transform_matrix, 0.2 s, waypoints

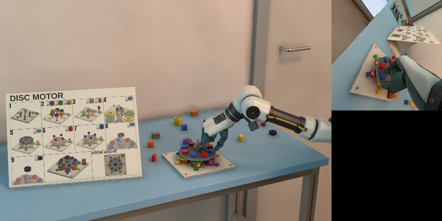R 569 -273 62, 11 -34 -94, 97 25 2, 12, tips 15 28 124, 15 67 126, 6 42 70, -10 40 63, -21 39 57. Base. Camera 699 1291 781, 1 -94 -35, -100 -1 -1
matrix: -0.223 0.969 0.106 0.569 0.909 0.246 -0.337 -0.273 -0.353 0.021 -0.935 0.062; gripper: 0.012; thumb: 0.015 0.028 0.124; index: 0.015 0.067 0.126; middle: 0.006 0.042 0.070; ring: -0.010 0.040 0.063; little: -0.021 0.039 0.057
base: 0.000 0.000 0.000

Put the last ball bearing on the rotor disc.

matrix: -0.223 0.969 0.106 0.569 0.909 0.246 -0.337 -0.274 -0.353 0.021 -0.935 0.077; index: 0.015 0.066 0.126; middle: 0.006 0.042 0.072; ring: -0.010 0.040 0.065; little: -0.021 0.039 0.059
